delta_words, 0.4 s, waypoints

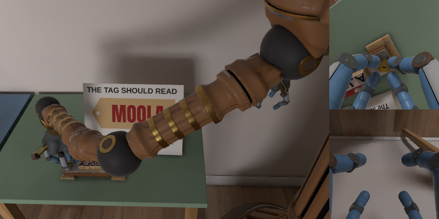R 449 874 1053, -11 99 12, -70 -16 70, 90, tips 0 -55 179, 54 0 179, 0 55 179, -54 0 179. L -407 913 738, 0 100 0, -97 0 -23, 24, tips 0 22 178, 23 1 179, 1 -22 178, -21 0 178. Base. Camera 973, -2 66 75, 100 3 0

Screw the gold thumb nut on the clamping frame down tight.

R right 0 open 1i500500500m500500500r500500500 L down 1 ccw 45 open 3t500501501i501499500m499499501r498500501 B500500500
